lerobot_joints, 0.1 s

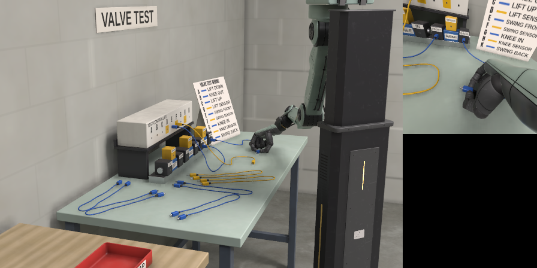R joints 20 21 64 43 -77 -46, 625 -18 -3, -20 37 -91, 89 46 0, 1, tips 23 41 128, 25 69 131, 8 52 78, -13 49 70. Torso joints 733. Base. Camera -1644 1250 748, 89 -38 -24, -39 -92 -1
{"j1.pos": 19.8, "j2.pos": 21.3, "j3.pos": 63.9, "j4.pos": 43.4, "j5.pos": -77.3, "j6.pos": -45.7, "grip.pos": 0, "thumb_x.pos": 22.7, "thumb_y.pos": 40.8, "thumb_z.pos": 127.8, "index_x.pos": 25.1, "index_y.pos": 68.6, "index_z.pos": 130.6, "middle_x.pos": 8.2, "middle_y.pos": 52.2, "middle_z.pos": 78.1, "ring_x.pos": -13.3, "ring_y.pos": 49.5, "ring_z.pos": 69.9, "t1.pos": 733.0, "forward.pos": 0.0, "left.pos": 0.0, "turn_left.pos": 0.0}

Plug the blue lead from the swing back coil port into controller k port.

{"j1.pos": 19.3, "j2.pos": 20.2, "j3.pos": 68.4, "j4.pos": 42.8, "j5.pos": -78.5, "j6.pos": -42.1, "grip.pos": 0, "thumb_x.pos": 24.1, "thumb_y.pos": 57.4, "thumb_z.pos": 119.5, "index_x.pos": 28.0, "index_y.pos": 51.4, "index_z.pos": 120.0, "middle_x.pos": 8.2, "middle_y.pos": 53.4, "middle_z.pos": 76.0, "ring_x.pos": -13.3, "ring_y.pos": 50.3, "ring_z.pos": 67.9, "t1.pos": 732.9, "forward.pos": 0.1, "left.pos": 0.0, "turn_left.pos": 0.0}
